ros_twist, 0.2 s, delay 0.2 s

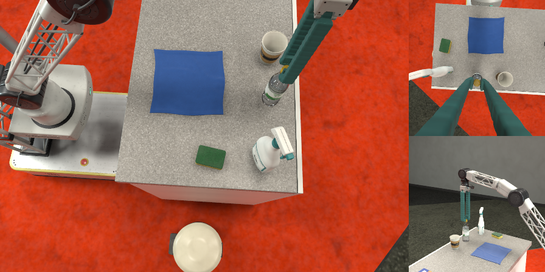R 1009 -11 230, 0 0 -100, 6 100 0, 29. Camera 778 -448 962, 0 28 -96, 100 6 1

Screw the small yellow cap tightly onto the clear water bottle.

twist: {linear: {x: 0.001, y: -0.003, z: -0.001}, angular: {x: 0.01, y: -0.01, z: -1.43}}
gripper: {position: 0.018}
